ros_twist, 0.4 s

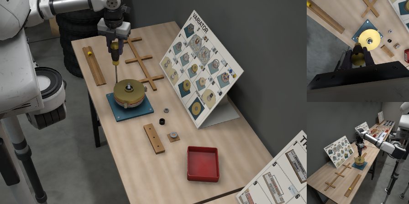R 540 275 1089, 0 0 -100, 81 -59 0, 31. Base. Camera 248 -831 1982, 26 64 -72, 93 -36 3

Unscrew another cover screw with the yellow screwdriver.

twist: {linear: {x: 0.002, y: 0.001, z: 0.019}, angular: {x: 0.00, y: 0.00, z: 0.00}}
gripper: {position: 0.000}
cmd_vel: {linear: {x: 0.000, y: 0.000}, angular: {z: 0.000}}
